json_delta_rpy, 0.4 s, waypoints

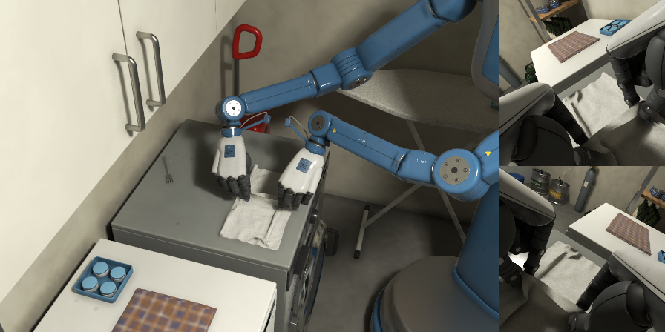R 735 -381 882, -17 13 -98, 60 80 0, 0, tips 22 53 178, 24 73 178, 9 64 89, -15 61 80, -31 59 72. L 647 -294 882, 13 -16 -98, -80 -60 -1, 0, tips 22 -53 177, 23 -74 179, 9 -64 89, -14 -61 80, -31 -59 72. Camera 1300 740 2044, -35 -68 -64, -89 46 0

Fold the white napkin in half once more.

{"right": {"position": {"x": -2.1, "y": -0.4, "z": 19.6}, "rotation": {"roll": 1.4, "pitch": -0.7, "yaw": 0.0}, "thumb": {"thumb_x": 0.0, "thumb_y": 17.0, "thumb_z": -5.0}, "index": {"index_x": 2.0, "index_y": -15.0, "index_z": -5.0}, "middle": {"middle_x": 0.0, "middle_y": 0.0, "middle_z": -0.1}, "ring": {"ring_x": -0.3, "ring_y": 0.4, "ring_z": -0.3}, "little": {"little_x": 1.0, "little_y": -0.7, "little_z": 0.0}}, "left": {"position": {"x": -0.8, "y": -0.7, "z": 19.2}, "rotation": {"roll": 0.8, "pitch": -1.2, "yaw": -0.1}, "thumb": {"thumb_x": 2.6, "thumb_y": -28.7, "thumb_z": -10.9}, "index": {"index_x": 5.6, "index_y": 29.4, "index_z": -12.5}, "middle": {"middle_x": 0.0, "middle_y": -0.1, "middle_z": 0.0}, "ring": {"ring_x": -0.2, "ring_y": -0.4, "ring_z": -0.3}, "little": {"little_x": 0.7, "little_y": 0.4, "little_z": 0.0}}}
